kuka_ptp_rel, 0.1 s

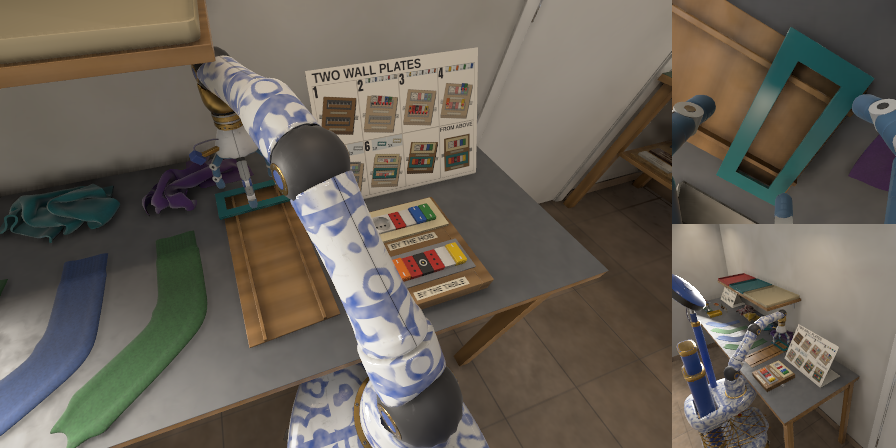R joints -18 42 2 54 1 92 15, 573 184 56, -14 -1 -99, 99 7 -14, 124, tips 0 -70 146, 61 35 146, -61 35 146. Torso joints 275. Base. Head -16 50. Camera 14 130 535, 62 -18 -77, -28 -96 0

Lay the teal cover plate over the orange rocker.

PTP_REL {A1 -0.24, A2 -0.92, A3 -0.06, A4 1.80, A5 -0.23, A6 -2.69, A7 0.21}
GRIP(124.1)
